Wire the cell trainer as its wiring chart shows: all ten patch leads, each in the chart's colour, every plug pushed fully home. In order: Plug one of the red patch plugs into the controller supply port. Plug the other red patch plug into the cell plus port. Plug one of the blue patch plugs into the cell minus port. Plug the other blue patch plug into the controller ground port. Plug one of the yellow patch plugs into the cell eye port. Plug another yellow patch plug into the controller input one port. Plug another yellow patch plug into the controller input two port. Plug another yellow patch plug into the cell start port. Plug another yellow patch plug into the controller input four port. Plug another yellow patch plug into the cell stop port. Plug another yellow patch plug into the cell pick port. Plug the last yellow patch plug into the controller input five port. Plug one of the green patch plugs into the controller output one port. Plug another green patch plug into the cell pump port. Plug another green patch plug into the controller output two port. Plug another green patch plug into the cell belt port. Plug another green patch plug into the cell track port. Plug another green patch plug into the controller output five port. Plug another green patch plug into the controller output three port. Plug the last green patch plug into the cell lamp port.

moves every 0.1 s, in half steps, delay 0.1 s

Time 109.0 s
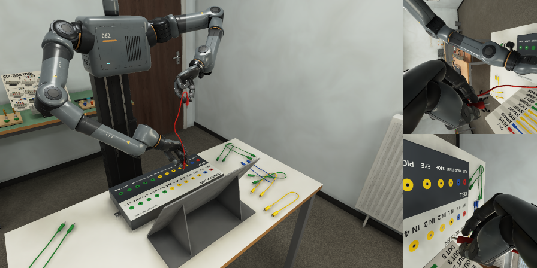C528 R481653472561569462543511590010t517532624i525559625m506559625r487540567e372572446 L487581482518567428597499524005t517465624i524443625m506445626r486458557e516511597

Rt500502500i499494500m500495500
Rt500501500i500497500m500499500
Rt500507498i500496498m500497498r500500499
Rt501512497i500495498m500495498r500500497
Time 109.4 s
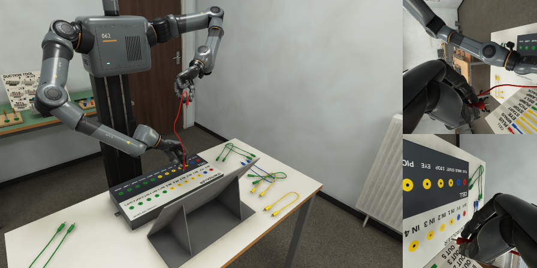C528 R481653472561569462543511590007t517532624i524555625m506557625r487540567e372572446 L487581482518567428597499524005t517465624i524443625m506445626r486458557e516511597

Rt501510497
Rt501509498r500500497
Rr500500497
Rr500500497
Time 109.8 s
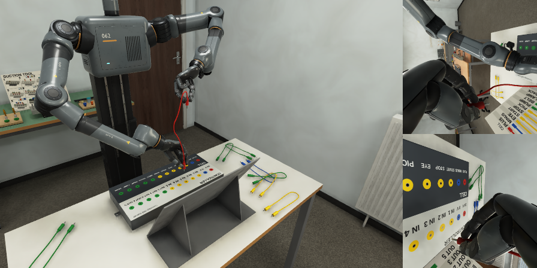C528 R481653472561569462543511590005t517534624i524554625m506556625r487540563e372572446 L487581482518567428597499524005t517465624i524443625m506445626r486458557e516511597

hold
Rr500500497
hold
hold
R509500505r500501499 L509504515
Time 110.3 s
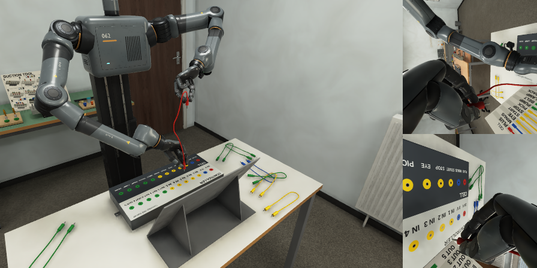C528 R481653472561569462543511590005t517534624i524554625m506556625r487540559e372572446 L487581482518567428597499524005t517465624i524443625m506445626r486458557e516511597

R516500512502498501500 L521510531
R523500519 L530516547
R530500523503498499500 L534522556
R530498523504498500500 L537526558
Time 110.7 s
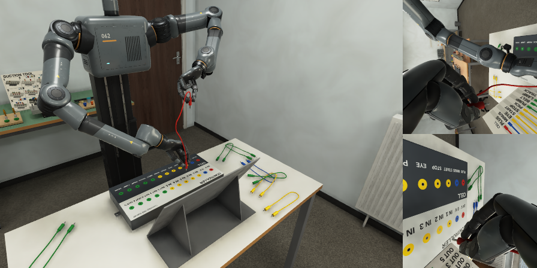C528 R484653474561570463542510590005t517534624i524554625m506556625r487541558e375572447 L491583487518567428597499523005t517465624i524443625m506445626r486458557e513511603

R528498524 L535530557500498500500
R529498522502496501500 L533534553
R530502521504496500500 L533538553
R530500521504498500500 L536538553
